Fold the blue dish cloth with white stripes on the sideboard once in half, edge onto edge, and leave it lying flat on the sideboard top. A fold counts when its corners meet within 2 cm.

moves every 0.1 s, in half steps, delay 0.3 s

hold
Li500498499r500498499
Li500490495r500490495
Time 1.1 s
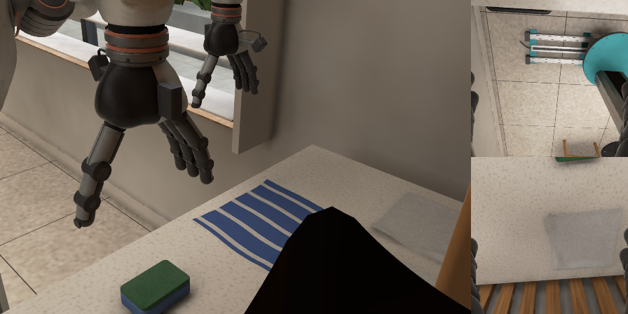C528 R474566360500600500569500572126t500425645i523574647m500574647r477574647e391520340 L495578474500600500431500428126t500576645i523426647m500426647r477426647e463519551

Li500486493r500486493
Li500480489r500480489
Li500485491r500485491
Li500487491r500487491
Li500491493r500491493
hold
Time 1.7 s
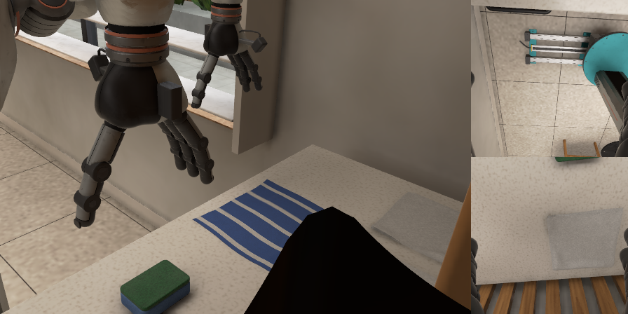C528 R474566360500600500569500572126t500425645i523574647m500574647r477574647e391520340 L495578475500600500431500428126t500576645i523406636m500426647r477406636e463519551

hold
Ri500503499r500503499
Ri500511495r500511495
Ri500517491r500517491
Ri500521487r500521487
Ri500517489r500517489
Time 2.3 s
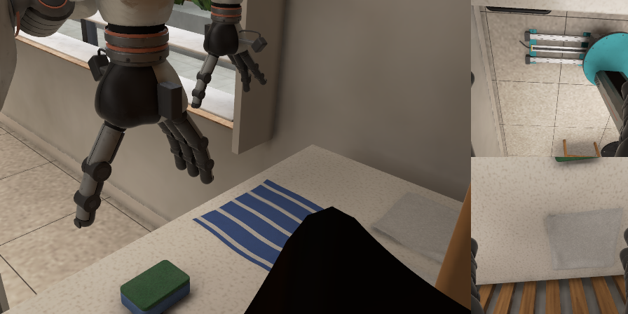C528 R474566360500600500569500572126t500425645i523577645m500574647r477577645e391520340 L495578474500600500431500428126t500576645i523398630m500426647r477398630e463519551

Ri500511492r500511492
Ri500507494r500507494
hold
Rt500501500 Lm500501500
R500504500500494500500t500506500m500494500 L505506491500494500500t500494500m500506500
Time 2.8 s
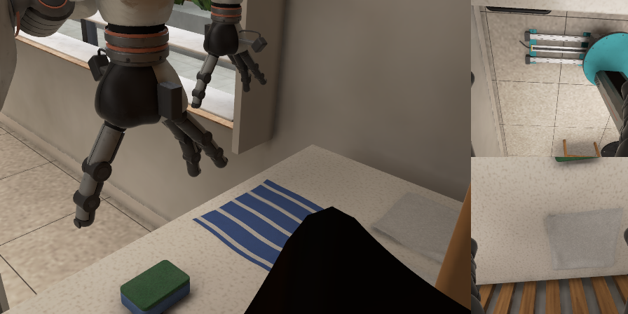C528 R474566360500600500569500572126t500424645i523599632m500574647r477599632e391520340 L495578474500600500431500428126t500576645i523398630m500426647r477398630e463519551

R498510501500488500500t500512500m500489500 L513512476500486500500t500488500m500512500
R499518503500478500500t500511500m500489500 L522522458500478500500t500489500m500512500
R501526502500470500500t500510499m500490499 L529530444500470500500t500490499m500511499
R499530503500466500500t500508499m500489499 L533532434500466500500t500493500m500511500e569660421
R497532504500464500500t500506500m500489500 L532532427502464499500t500494500m500512500e556618413
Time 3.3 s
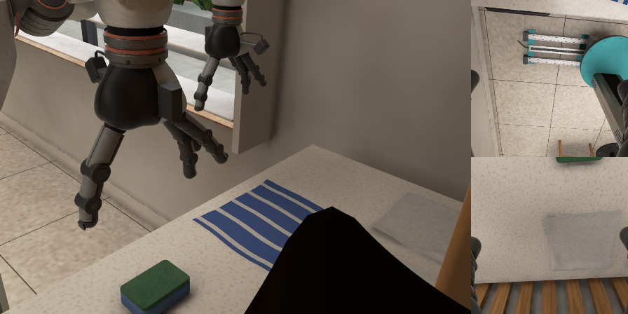C528 R474568360500600500564500577115t500432646i523602629m500565647r477602629e391521339 L497580471500600500436500423114t500568646i523398630m500435647r477398630e470529547

R495530504500462500500t500506500m500488500 L529526422502464499500t500494500m500512500e548564415
R495530504500462500500t500506500m500487500 L526524419502462499500t500493499m500512500e542528425
R497528504500464500500t500508500m500488500 L524522420501462497500t500492499m500512500e536514427
R497530504500464500500t500509500m500488500 L527522421499464498500t500492499m500512500e532508427
R497532504500462500500t500509500m500489500 L526520419499464498500t500491500m500511500e529498431
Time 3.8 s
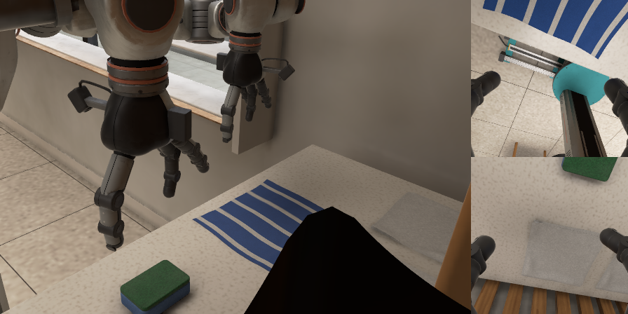C528 R473576361500600500534500594088t500443645i523602629m500549647r477602629e391527337 L505589452499600500466499406087t500557646i523398629m500453647r477398630e485556525

R497530504500462500500t500509500m500495500 L523518418499462498500t500491500m500505500e526500425
R495528504502464499500t500509500m500496500 L520514417499462498500t500490500m500504500e523500423
R496530506502464499500t500509500 L517512414499464498500t500491500e519500420
R497530504500464500500t500509500m500498500 L516510413499464498500t500490500e515502420
R497530504500464500500t500502499m500495499 L516510413499464498500t500498500m500506499e511504415
